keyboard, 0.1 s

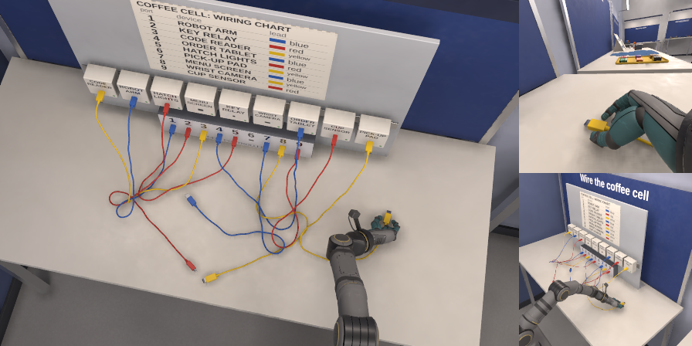R 355 1744 543, 24 64 73, 95 0 -32, 15, tips 13 20 104, 12 59 105, 6 37 62. Base. Camera 1755, 0 93 37, 100 0 0

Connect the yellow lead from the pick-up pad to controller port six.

> thumb -1 -1 0
